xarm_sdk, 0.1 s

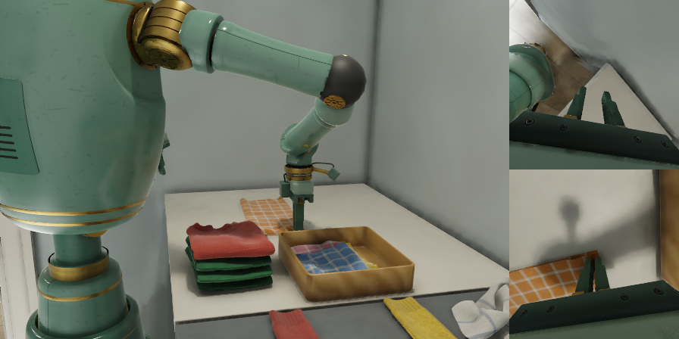R 344 -378 818, -3 -3 -100, -81 -58 4, 6. L 374 88 887, 30 0 -95, 91 -30 29, 30. Base. Camera -654 -786 1222, 86 46 -24, 47 -88 1
right.set_servo_cartesian([344.2, -378.2, 818.5, 177.5, -0.4, -54.3])
right.set_gripper_position(43)
left.set_servo_cartesian([374.4, 88.0, 887.0, 163.1, -5.4, 73.5])
left.set_gripper_position(230)
base.move(0.0, 0.0, 0.0)

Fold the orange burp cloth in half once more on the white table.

right.set_servo_cartesian([345.1, -378.1, 827.7, 177.7, -0.2, -54.5])
right.set_gripper_position(60)
left.set_servo_cartesian([374.3, 88.0, 887.1, 163.1, -5.4, 73.5])
